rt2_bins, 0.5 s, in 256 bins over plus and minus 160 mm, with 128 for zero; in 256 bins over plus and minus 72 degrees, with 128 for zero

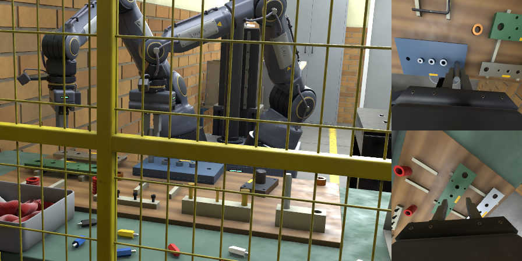R 493 -328 104, 0 0 -100, -79 -61 0, 44. L 389 -130 101, 0 0 -100, 1 -100 0, 15. Base. Camera 1566 296 376, -95 -25 -20, -26 96 4

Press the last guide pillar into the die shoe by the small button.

0 128 128 128 128 128 128 153 128 128 128 128 128 128 190 128 128 128
